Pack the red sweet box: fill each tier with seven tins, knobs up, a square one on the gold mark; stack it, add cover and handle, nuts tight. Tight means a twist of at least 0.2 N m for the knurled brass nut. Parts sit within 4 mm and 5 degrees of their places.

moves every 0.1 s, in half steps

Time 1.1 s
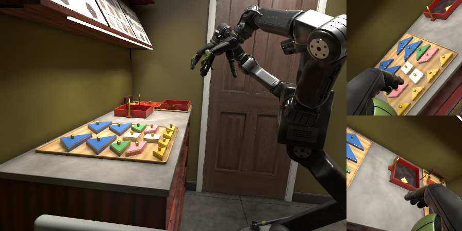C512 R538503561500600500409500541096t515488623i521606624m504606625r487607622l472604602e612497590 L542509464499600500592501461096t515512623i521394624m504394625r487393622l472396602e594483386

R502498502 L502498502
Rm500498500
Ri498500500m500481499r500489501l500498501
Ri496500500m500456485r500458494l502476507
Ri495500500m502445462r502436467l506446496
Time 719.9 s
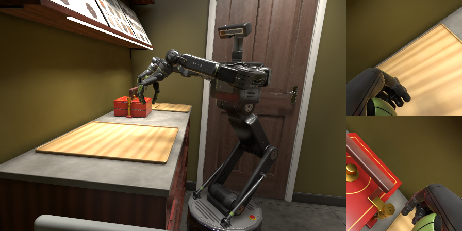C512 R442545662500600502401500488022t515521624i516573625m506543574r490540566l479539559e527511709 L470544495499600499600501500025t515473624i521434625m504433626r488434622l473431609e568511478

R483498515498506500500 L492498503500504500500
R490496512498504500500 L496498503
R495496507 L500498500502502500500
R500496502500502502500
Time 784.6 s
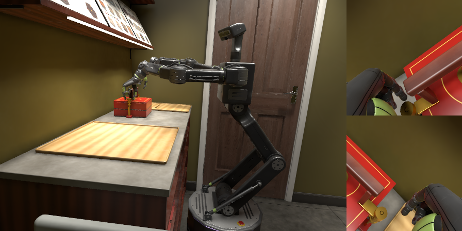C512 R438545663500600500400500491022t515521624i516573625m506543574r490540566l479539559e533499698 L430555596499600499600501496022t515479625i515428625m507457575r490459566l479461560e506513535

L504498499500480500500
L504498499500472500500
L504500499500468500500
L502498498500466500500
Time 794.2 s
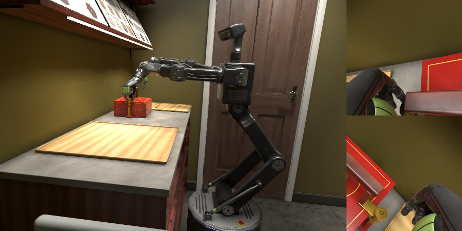C512 R438545663500600500400500491022t515521624i516573625m506543574r490540566l479539559e533499698 L429556595500600499589500546010t515471624i515435625m506456573r490459564l479461558e506511549

Lm500500497r500500497l501499497
L504496497500506500500m500500497r500500497
L504496499500512500500m500500497r500500497l500500498
L502496498500518500500m500500497r500500497l500500498e499496486
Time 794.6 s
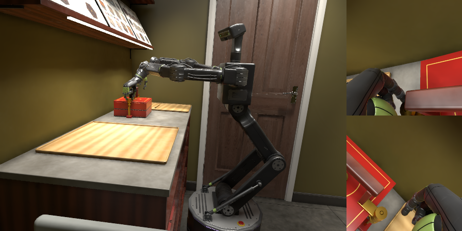C512 R438545663500600500400500491022t515521624i516573625m506543574r490540566l479539559e533499698 L429556595500600498591500542010t515470624i516435625m506456569r490459561l479460556e506511548

L502496500502522500500m500500497r500500497l500500498e498498480
L504496497502524502500e498502476
L502496500500526502500i502516495m500500497r500499497l500499498e501502473
L504496497500530500500e500504476
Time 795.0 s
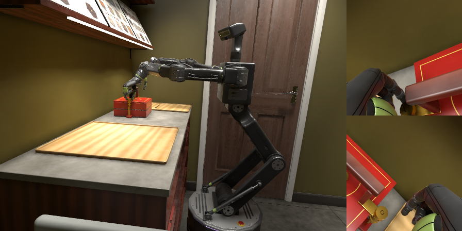C512 R438545663500600500400500491022t515521624i516573625m506543574r490540566l479539559e533499698 L429556596499600498597501523010t516470624i516435625m506456566r490459558l479459553e506511542

L504496499500532500500m500500497l500499498
L504498499500532500500
L504496497502532500500m500499498r499499499l500499499
L504496499502534500500
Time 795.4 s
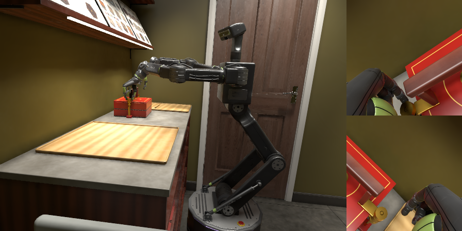C512 R438545663500600500400500491022t515521624i516573625m506543574r490540566l479539559e533499698 L430556596499600499600501499010t516470624i515435625m506456563r490458556l478458551e506512536

L502496500500534500500
L502496500500534500500
L502498500502532500500
L504498499502530500500
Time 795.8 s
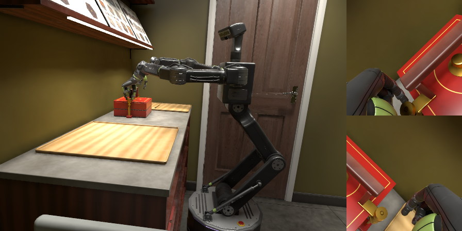C512 R438545663500600500400500491022t515521624i516573625m506543574r490540566l479539559e533499698 L430556596499600499597500474010t516470624i515436625m506455563r490458556l478458551e506514532

L504496497500528500500
L502496500500526500500
L502496500500524500500
L504496499500520500500
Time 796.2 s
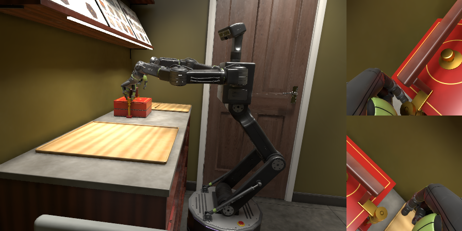C512 R438545663500600500400500491022t515521624i516573625m506543574r490540566l479539559e533499698 L430556596499600499590500456010t516470624i515436625m506455563r490458556l478458551e506515530

L504498499500516502500
L504496499502510502500t499484495r500499499
hold
hold
